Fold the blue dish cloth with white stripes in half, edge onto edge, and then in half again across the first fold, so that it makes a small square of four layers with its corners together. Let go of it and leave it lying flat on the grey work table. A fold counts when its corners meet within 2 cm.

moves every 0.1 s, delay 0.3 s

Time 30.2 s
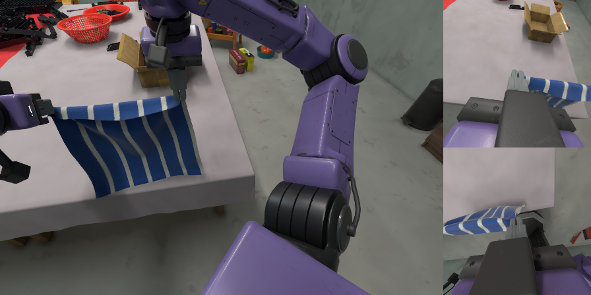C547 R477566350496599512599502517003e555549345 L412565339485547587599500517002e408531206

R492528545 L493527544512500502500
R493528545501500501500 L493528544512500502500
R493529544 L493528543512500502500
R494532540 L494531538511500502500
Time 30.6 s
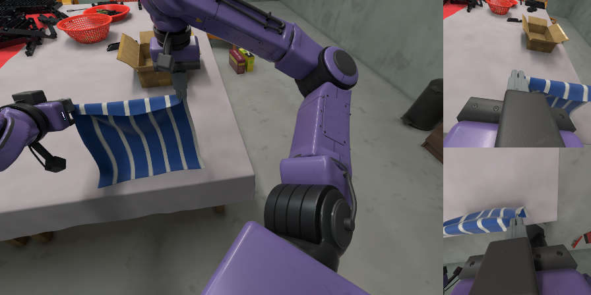C547 R475575364496599512599502517003e553554347 L410574352484536592599500517002e409542219

R495536532 L494535530509500502500
R497540517 L496540516
R499542503 L499542503502500500500e497544504
R501537489 L502538490495500499500
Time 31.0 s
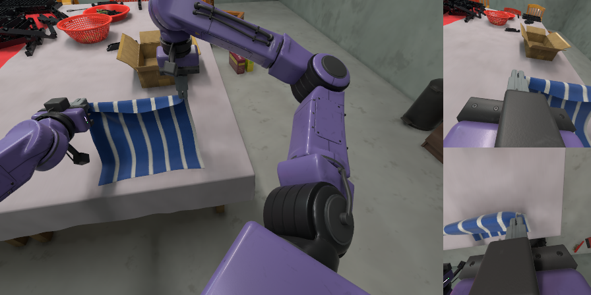C547 R472588379495599512599503517003e552558349 L408586367483523596599500517002e411560230

R503529481 L503530482489500498500
R504521476 L504522477484500497500
R505516474 L504517475482500497500
R504514474 L504515474481500497500
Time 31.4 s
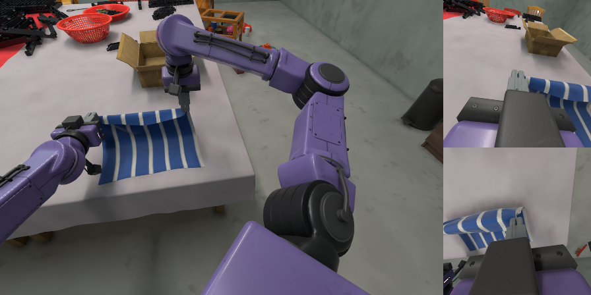C547 R473601376495599513598503517003e555563349 L408599364484529594599500517002e410568230

R504513475 L503514474481500497500e510458496
R504513475 L503514474481500497500
R504513474 L504513475482500497500
R504513474 L505513475482500497500
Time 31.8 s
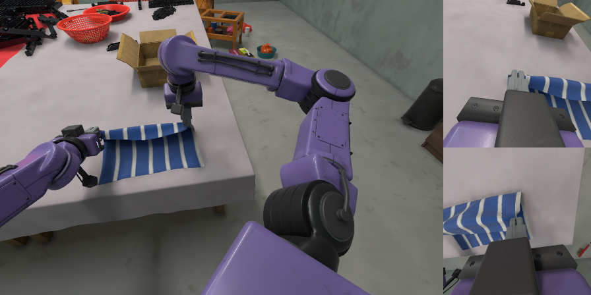C547 R474606367495599513598503517003e559566348 L409604355485549586599500517002e411553228

R504513475 L505514475481500497500
R504512475 L505514475481500496500
R504512475 L505513475482500496500
R504511478 L504512478484500497500
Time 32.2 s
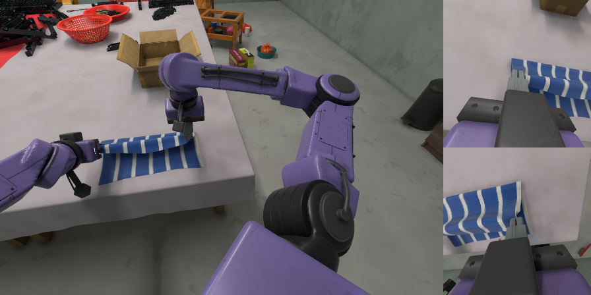C547 R476611358495599513598503517003e561568347 L411609347487567573598500517002e412547227

R503509482 L504509482487501498500
R502506489 L502505489492501499500
L501502495496500499500
hold
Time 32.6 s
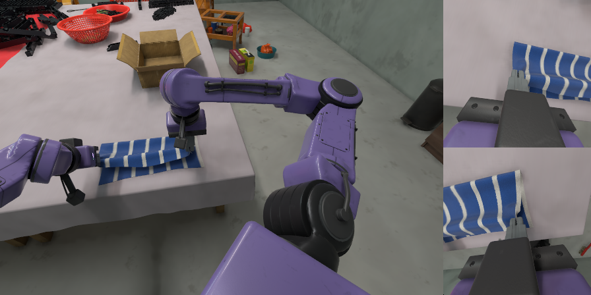C547 R477614351495599513598503517003e563569346 L412613340489579561599500517002e412547226

L500500500
hold
R501500500 L501501499
R504506500500499499500 L505507497500499500500
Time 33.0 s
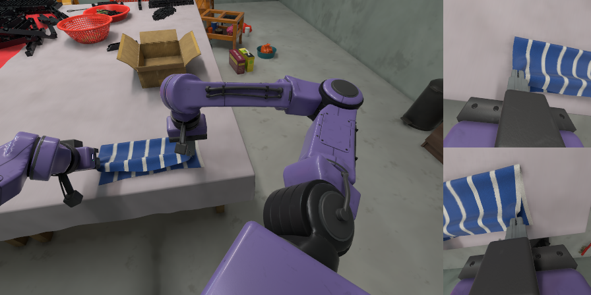C547 R477615350495599513598503517003e563569346 L413614339490581558598500517002e412547226

R508513501501497498500 L508513495500498501500
R510518499501497497500 L511518492500497501500
R510518496 L510518490
R507515492500498499500 L508515489
R504511492500499499525 L504512490500499499526
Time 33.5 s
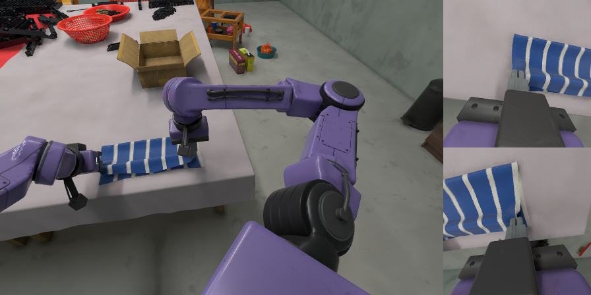C547 R480619350497599514598501520003e565571345 L415618337488581558598501520002e412546226

R502506494 L502507493
hold
hold
hold
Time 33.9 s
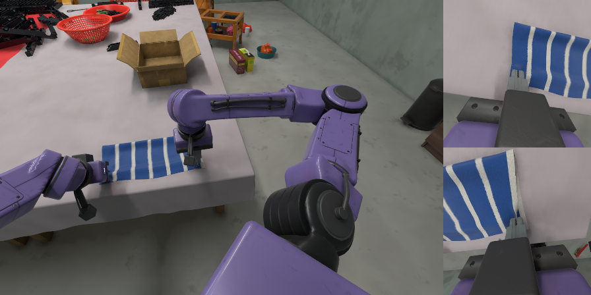C547 R481623348498599514598500521028e566572345 L417622334488581558598500521028e412545226

hold
R500491500 L500491500
R498481501500500500504 L500481500500500500504
R489471504500499500500 L500471500
R478468509499498499500 L500468499501500500500e502485491
R462476516499497499500e461478515 L499476498502501499500e499489491
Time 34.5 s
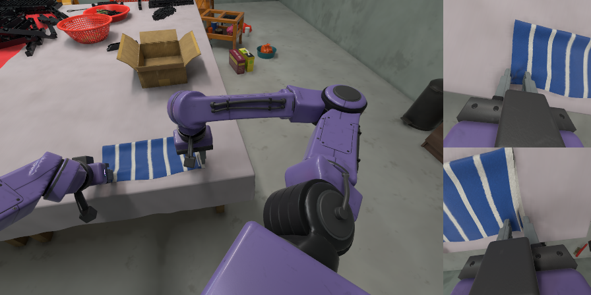C547 R481622347498599514598499521028e566572345 L417621333488581558598500521029e412544225

R450487522498496498500e449476516 L498488497503501498500
R443496524498495498500e443478514 L498497497503500497500
R440498526498495498500e440481510 L499500497503500497500
R440499526499494498500e439486506 L499499497503500498500
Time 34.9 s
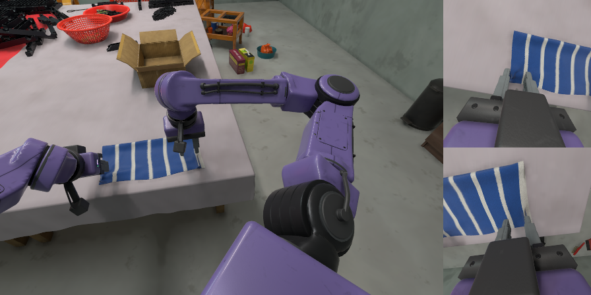C547 R470612353499599512597498524032e554564349 L416611333489580559598499520032e412540222

R440499525499495499500e438491502 L499499497503500498500
R440500523499495499500e436495498 L499500497503500498500
R440500520499496499500 L499500497502500498500
R440500511 L499500497502500498500
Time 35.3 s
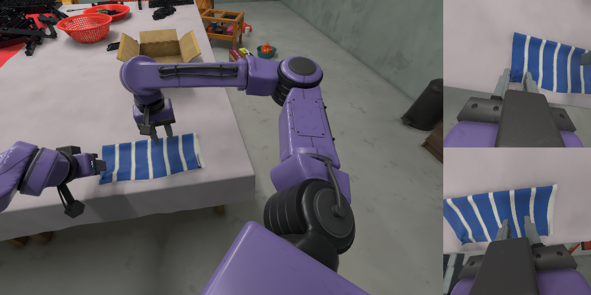C547 R452611360501600510596496529032e532558352 L416610332491578562598495521032e410540219

R442500501500498500500
R449500494501499501500
R459501493
R475501495
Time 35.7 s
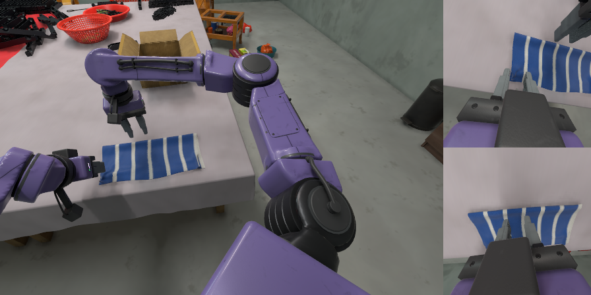C547 R428611366503600507594494534032e509557348 L416611331493576564598492520032e409540218

R489501498
hold
hold
hold
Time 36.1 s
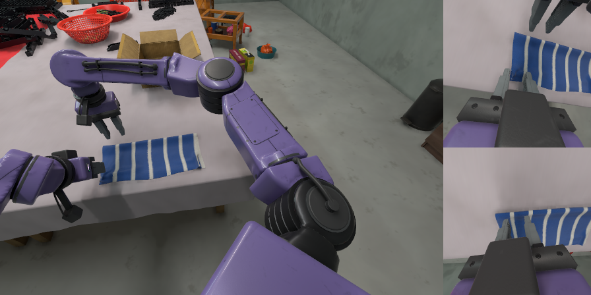C547 R418611364503600508594495534032e499557343 L416611331493576564598492520032e409540218

R491509496500498500500e492507497 L499507504500498500500
R483518491500497500500e484513494 L498515509500497500500
R477527488500496500500 L498523512500496500500
R478529488500497500500 L497525512
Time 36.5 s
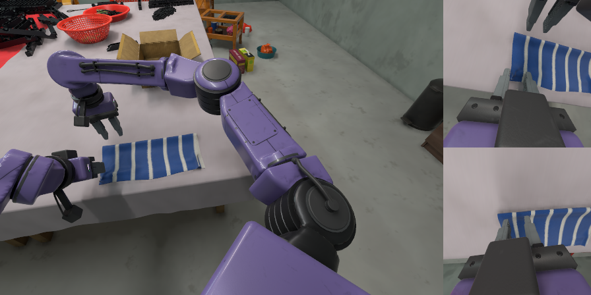C547 R417611364502600508594495534032e498558343 L416611331492576564597492521032e408541218

R485526492 L499522507500498500500
R493520496 L500518503
R498512499 L500511500
hold
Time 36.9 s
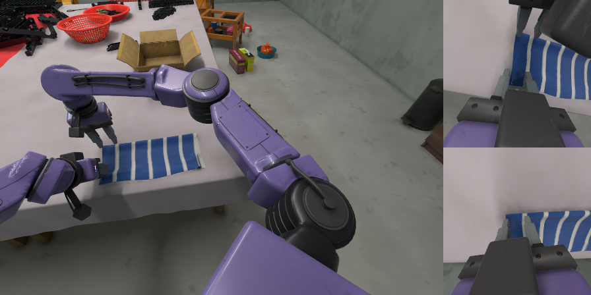C547 R410620360502600508592495538032e491563340 L415618335490577564597492524032e410545223

L500501500
hold
hold
R501500500 L500501500
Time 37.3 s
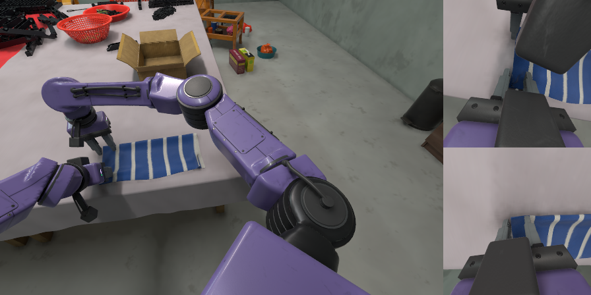C547 R409624360502600508592495538032e490564340 L415622335490577564597492525032e410546224

R501502499 L500502501
L500504501
R500503499 L500504501
R500504499 L500505501
R500505499
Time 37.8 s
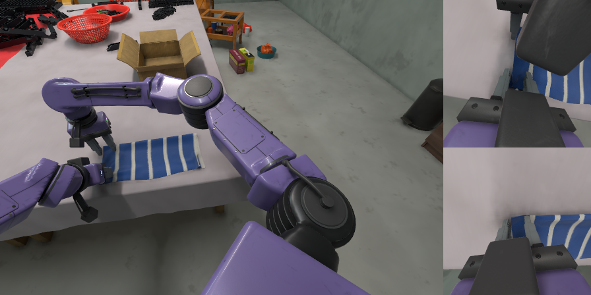C547 R409624359502600508592495538032e490564340 L415623335490577564597492525032e411546225

R500505499
hold
R503505500 L503505502
R508505502 L508505503
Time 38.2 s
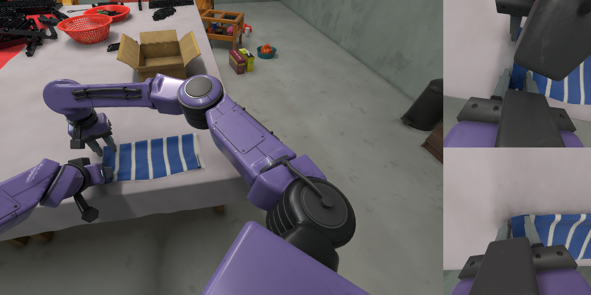C547 R409625359501600509592495538032e490564341 L415623336489576564597493525032e410547225

R511505504500499499490 L511505504500500499468
R512504505500499499490 L513505504
R509504505500499499490 L512504505
R506504504500500499490 L506505503
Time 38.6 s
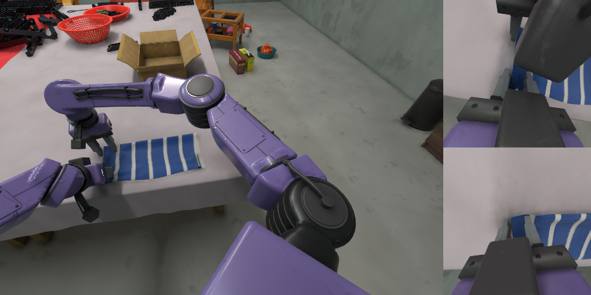C547 R410625360501600509593496538032e493564342 L416623336489576564596493525033e412546226

R501505501500500499494 L502505501
R501504501500500499494
hold
R500505501
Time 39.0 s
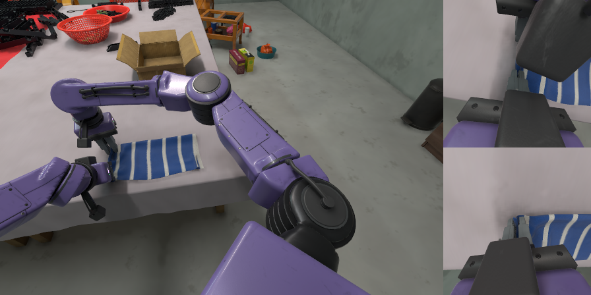C547 R413625361501600509592495538006e494563343 L419623337489576564597492525003e412546227

hold
R500505501500500500490
hold
hold
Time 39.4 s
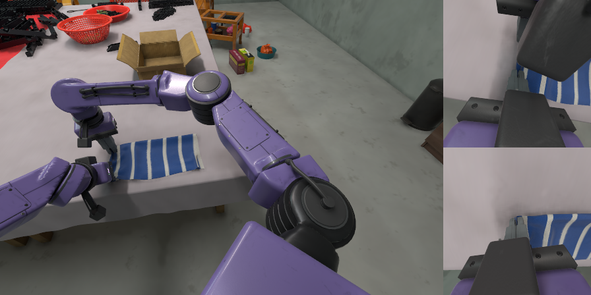C547 R413625361502600509592495538005e494563343 L419623337489576564596492525003e412546227

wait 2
R497497500500499500500 L498497500500500500500
R494489500501498500500 L494489499502500501500
R487480498503497501500 L487480497506500502500
R482474495505497502500 L482474495510500502500
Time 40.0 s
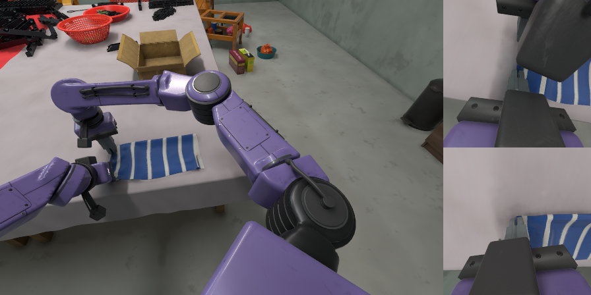C547 R413625361501600509592495538004e494563343 L419623337489576565596492525003e412546227

R478475493507496503500 L479476493512500503500
R477479494507496503500 L477481493513500503500
R477485495507496503500e485499489 L477485494513501503500
R476486495507496503500e485498487 L477486494513501502500
